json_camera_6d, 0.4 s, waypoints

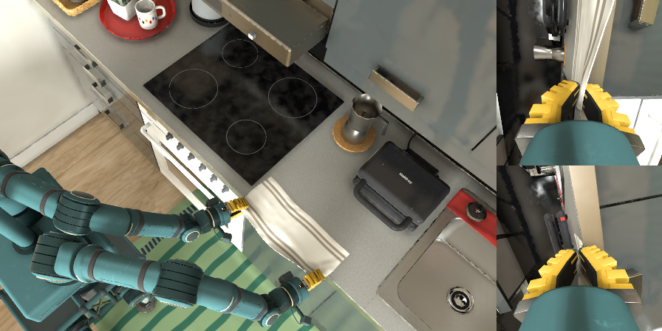R 206 333 1309, 82 -36 44, -21 54 82, 0. L -17 128 1404, 85 -31 42, -22 52 82, 0. Camera 2226, 3 -45 -89
{"right": {"position": [0.206, 0.333, 1.309], "rotation": [0.530, 0.765, -0.367, -0.205, 0.535, 0.819], "gripper": 0.000}, "left": {"position": [-0.017, 0.128, 1.404], "rotation": [0.473, 0.795, -0.379, -0.219, 0.523, 0.824], "gripper": 0.000}}

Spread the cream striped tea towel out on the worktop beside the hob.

{"right": {"position": [0.207, 0.333, 1.309], "rotation": [0.530, 0.765, -0.367, -0.206, 0.535, 0.819], "gripper": 0.000}, "left": {"position": [-0.017, 0.128, 1.404], "rotation": [0.473, 0.795, -0.379, -0.219, 0.523, 0.824], "gripper": 0.000}}
